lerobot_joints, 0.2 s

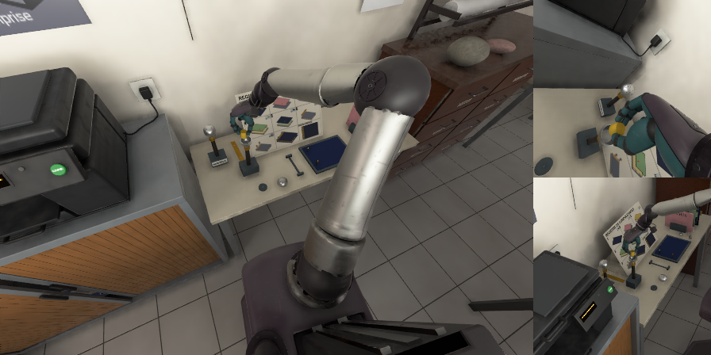R joints 33 37 44 88 8 42 -62, 593 81 248, -1 0 -100, 55 84 0, 20, tips 16 27 124, 24 62 125, 7 63 126, -10 42 58, -21 41 53. Torso joints 622. Camera 12 136 776, 55 -14 -82, -24 -97 0
{"j1.pos": 33.1, "j2.pos": 37.0, "j3.pos": 44.4, "j4.pos": 88.2, "j5.pos": 8.3, "j6.pos": 42.1, "j7.pos": -61.9, "grip.pos": 21, "thumb_x.pos": 15.9, "thumb_y.pos": 27.4, "thumb_z.pos": 124.3, "index_x.pos": 23.5, "index_y.pos": 61.8, "index_z.pos": 125.1, "middle_x.pos": 6.6, "middle_y.pos": 63.3, "middle_z.pos": 125.5, "ring_x.pos": -9.6, "ring_y.pos": 41.7, "ring_z.pos": 58.2, "little_x.pos": -21.1, "little_y.pos": 40.7, "little_z.pos": 52.9, "t1.pos": 622.2}

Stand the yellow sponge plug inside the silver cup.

{"j1.pos": 33.4, "j2.pos": 37.9, "j3.pos": 44.2, "j4.pos": 88.5, "j5.pos": 8.0, "j6.pos": 41.3, "j7.pos": -62.6, "grip.pos": 6, "thumb_x.pos": 16.2, "thumb_y.pos": 34.8, "thumb_z.pos": 122.5, "index_x.pos": 23.5, "index_y.pos": 59.1, "index_z.pos": 124.4, "middle_x.pos": 6.2, "middle_y.pos": 59.3, "middle_z.pos": 123.9, "ring_x.pos": -9.7, "ring_y.pos": 41.8, "ring_z.pos": 57.9, "little_x.pos": -21.2, "little_y.pos": 40.8, "little_z.pos": 53.3, "t1.pos": 622.2}
